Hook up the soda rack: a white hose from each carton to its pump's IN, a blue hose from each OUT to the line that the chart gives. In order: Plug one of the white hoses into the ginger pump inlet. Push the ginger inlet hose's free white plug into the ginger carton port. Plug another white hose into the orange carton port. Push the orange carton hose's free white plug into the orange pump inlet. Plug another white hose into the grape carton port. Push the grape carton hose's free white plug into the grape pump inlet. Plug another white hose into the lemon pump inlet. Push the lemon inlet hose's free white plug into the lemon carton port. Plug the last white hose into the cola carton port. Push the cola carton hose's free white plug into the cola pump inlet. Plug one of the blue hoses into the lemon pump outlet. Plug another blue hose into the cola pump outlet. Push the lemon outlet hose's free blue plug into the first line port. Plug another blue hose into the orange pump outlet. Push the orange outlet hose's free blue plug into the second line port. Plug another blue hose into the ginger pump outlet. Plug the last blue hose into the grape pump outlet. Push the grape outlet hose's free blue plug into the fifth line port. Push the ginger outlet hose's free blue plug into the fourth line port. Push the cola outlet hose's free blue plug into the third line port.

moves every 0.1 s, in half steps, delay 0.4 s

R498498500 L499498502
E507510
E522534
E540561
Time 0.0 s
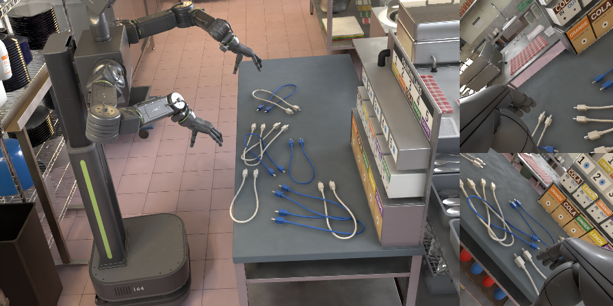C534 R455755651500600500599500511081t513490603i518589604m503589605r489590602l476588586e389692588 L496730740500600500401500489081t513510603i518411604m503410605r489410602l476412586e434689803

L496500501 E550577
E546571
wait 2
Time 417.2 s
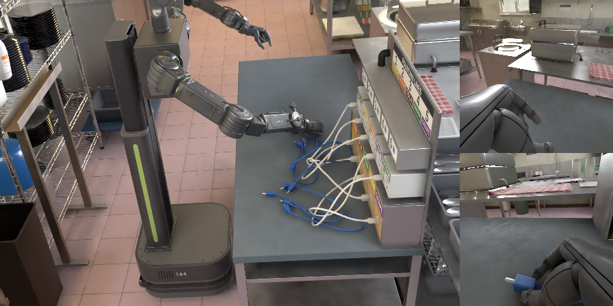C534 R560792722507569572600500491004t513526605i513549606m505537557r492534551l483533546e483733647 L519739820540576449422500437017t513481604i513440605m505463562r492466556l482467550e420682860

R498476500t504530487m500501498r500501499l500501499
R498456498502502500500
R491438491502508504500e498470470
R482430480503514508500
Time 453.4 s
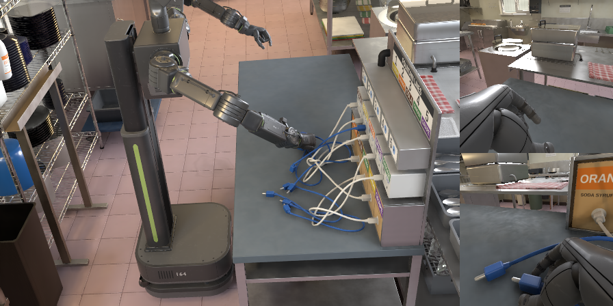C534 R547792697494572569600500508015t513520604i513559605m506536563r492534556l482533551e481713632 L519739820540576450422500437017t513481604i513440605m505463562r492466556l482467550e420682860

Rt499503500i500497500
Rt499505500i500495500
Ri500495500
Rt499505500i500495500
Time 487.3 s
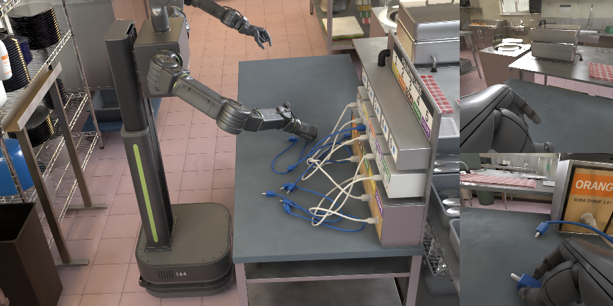C534 R555792708519582554594500467003t517527605i513548605m506538553r492537547l482535543e482724639 L519739820540576450422500437017t513481604i513440605m505463562r492466556l482467550e420681860

Rt500522491i503479489
Rt501524489i505477487m499500501
Rt502527487i506475485
hold
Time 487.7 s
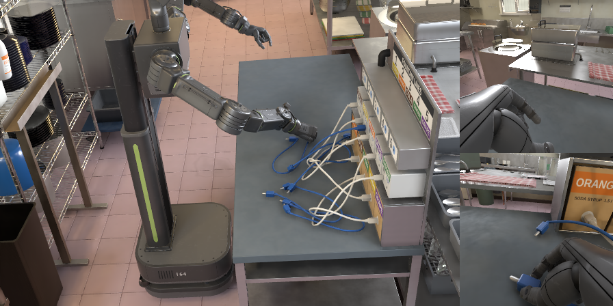C534 R555793708520582554594499467001t516528604i514546605m506538552r492537547l482535543e482725639 L519739820540576450422500437017t513481604i513440605m505463562r492466556l482467550e420681860

Rt501526488
hold
hold
hold
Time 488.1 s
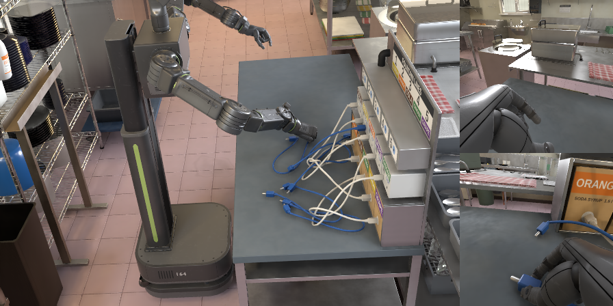C534 R555793708520582554594499467000t515529604i514546605m505538553r492537547l482535543e482725639 L519739820540576449422500437017t513481604i513440605m505463562r492466556l482467550e420681860

hold
hold
Rt500515494i503485493
R496498498t500501500i500499500
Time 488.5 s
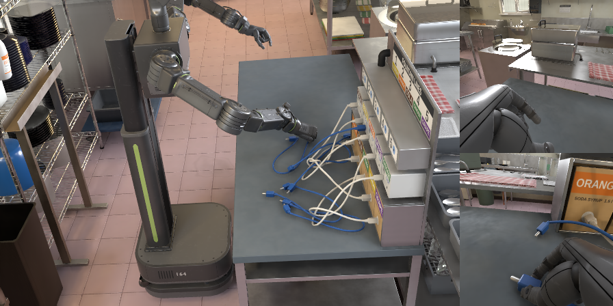C534 R555793708520582554594499467000t515529604i514546605m505538553r492537547l482535543e482725639 L519739820540576449422500437017t513481604i513440605m505463562r492466556l482467550e420681860

R495498495508500497500t500499500i500501500
R495498493517500494500t500499500i500502500
R495500489527500491500t500499500
R494500487529500491500t500498500i500502500
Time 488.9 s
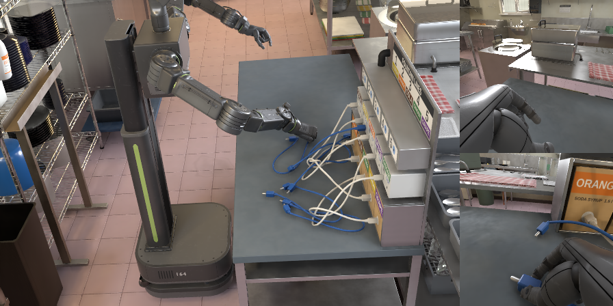C534 R555793708520582554594499467001t515528604i514546605m505538553r492537547l482535543e482725639 L519739820540576449422500437017t513481604i513440605m505463562r492466556l482467550e420681860

Rt499493500i499509500m500500502r500500501l500500501
R497500492511500495500t498494500i499509500m500499505r500498505l501498504
Rt498496500m500499503r500499504l500499503
Rm500498504r500498505l500499504
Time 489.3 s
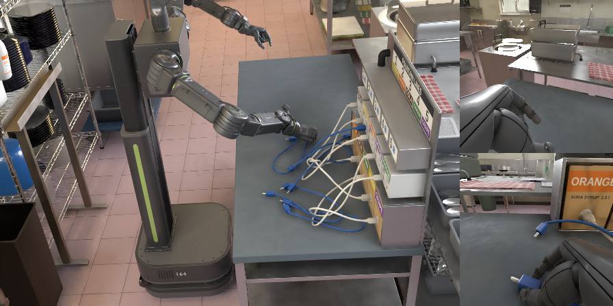C534 R555793707522576561594500467004t515526605i514548605m505538553r492537547l482535543e479727637 L519739820540576449422500437017t513481604i513440605m505463562r492466556l482467550e420681860

Ri500501500m500499504r500499504l500499503
Rm500499503r500499503
Rm500500502r500500502l501499502
R494498499502504500500m500500502
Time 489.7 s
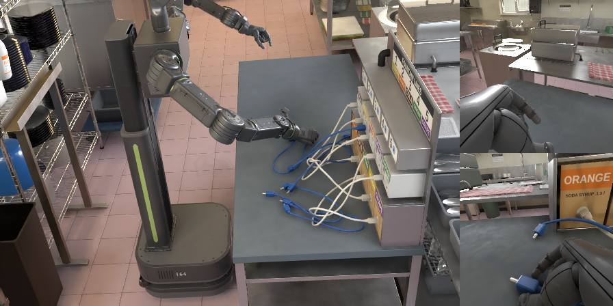C534 R554793706524571566594499467014t513520605i513557605m505537557r492535551l482534546e476731635 L519739820540576450422500437017t513481604i513440605m505463562r492466556l482467550e420681860

R492498499504508500500r500500501l500500501
R490496497504512500500m500501501
R492496497504512500500m500501501
R494496497
hold
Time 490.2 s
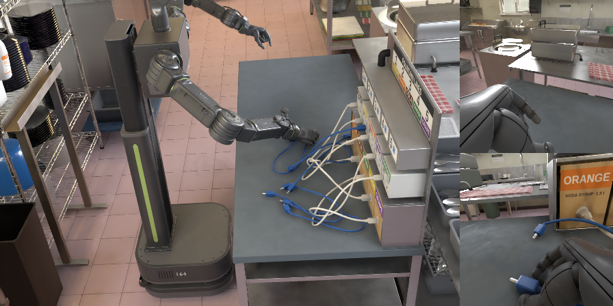C534 R554793706524571567594499466014t513520605i513558605m505535561r492534555l482532550e475731635 L519739820540576449422500437017t513481604i513440605m505463562r492466556l482467550e420681860

hold
hold
Rt500503500i500499500
Rt500505500i500496500
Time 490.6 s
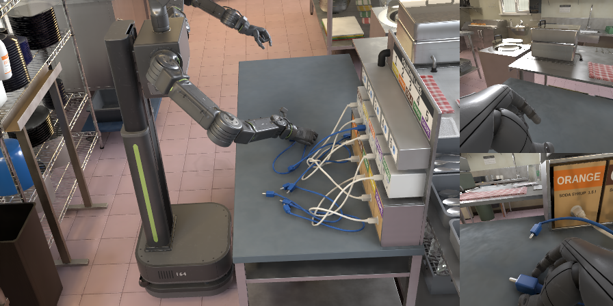C534 R553792706528569566592500461015t513520605i513558605m505536562r492534555l482533550e474733635 L519739820540576450422500437017t513481604i513440605m505463562r492466556l482467550e420681860

Rt500505500
Rt500505500i500496500
Rt499505500i500496500
Rt499504500i500496500
Rt500501500i500499500
